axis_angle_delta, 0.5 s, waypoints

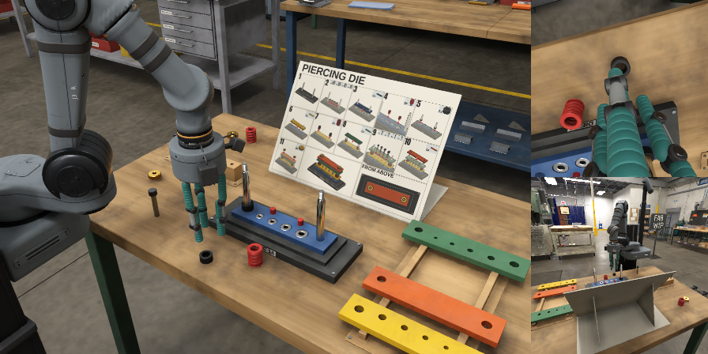R 260 -299 82, 1 -1 -100, -45 89 -1, 38. Base. Camera -305 -853 686, 69 50 -53, 57 -82 -3

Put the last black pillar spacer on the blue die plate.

position: -0.9 0.5 -1.1; rotation: 0.00 -0.02 -1.00 1.5
